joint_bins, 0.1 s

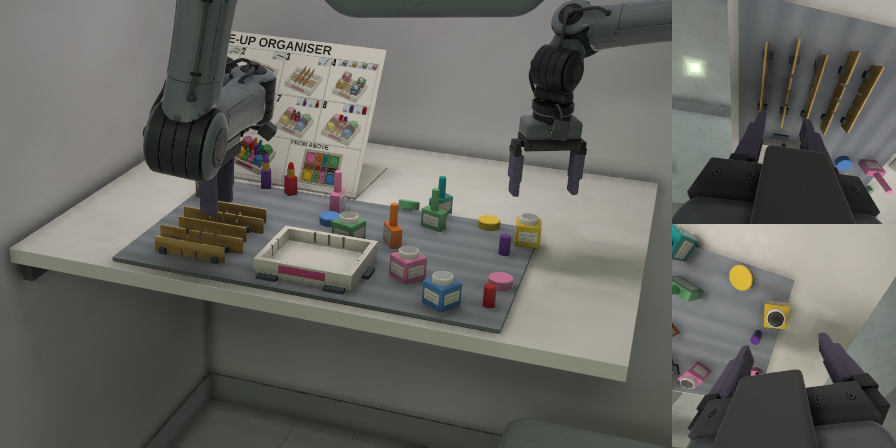R joints 9 59 -44 120 -76 -43 129, 258 -296 126, 0 0 -100, 0 -100 0, 94. L joints -16 12 -19 112 66 -96 18, 296 261 101, 0 0 -100, 89 -46 0, 50. Torso joints 585. Base. Camera -1319 312 767, 90 -14 -40, -14 -99 3

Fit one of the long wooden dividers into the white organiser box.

128 128 128 128 128 128 128 255 128 125 132 126 127 130 124 48 128 128 128 128
